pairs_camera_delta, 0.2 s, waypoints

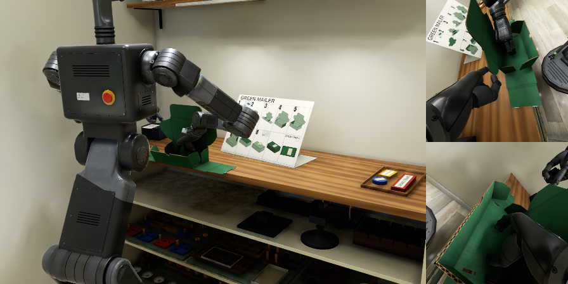R -119 78 1836, 8 94 34, -79 -15 60, 64, tips 14 7 124, 23 86 125, 7 85 126, -10 41 65, -22 39 58. L -311 -80 1979, -12 95 29, -96 -18 20, 0, tips 37 -83 87, 26 -139 102, 5 -40 64, -9 -38 59, -21 -38 55. Base. Camera 1367, -3 -97 -25

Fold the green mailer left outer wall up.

R: position x=+3 y=+16 z=+0 rotation rx=-0.9 ry=+0.3 rz=-0.8 grip=-3 thumb thumb_x=+1 thumb_y=+2 thumb_z=+0 index index_x=+0 index_y=-1 index_z=+0 middle middle_x=+0 middle_y=-1 middle_z=+0 ring ring_x=+0 ring_y=+0 ring_z=+0 little little_x=+0 little_y=+0 little_z=+0 | L: position x=+3 y=-5 z=+19 rotation rx=+0.0 ry=-3.8 rz=+0.6 thumb thumb_x=+0 thumb_y=+0 thumb_z=+0 index index_x=+2 index_y=+1 index_z=+2 middle middle_x=+0 middle_y=+0 middle_z=+0 ring ring_x=+0 ring_y=+0 ring_z=+0 little little_x=+0 little_y=+0 little_z=+0 | base forward=+0 left=+0 turn_left=+0.0
